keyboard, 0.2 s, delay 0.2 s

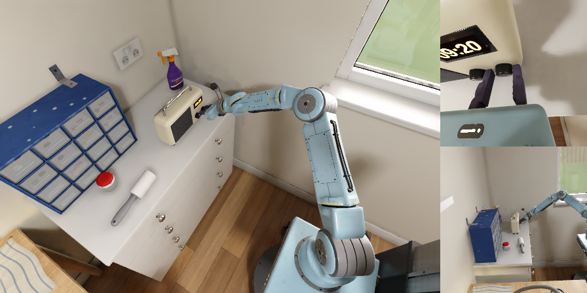R -75 729 761, -76 50 43, 51 4 86, 34. Base. Camera 1607, -1 81 59, 100 2 0

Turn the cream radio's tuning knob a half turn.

> r1 i4 l3
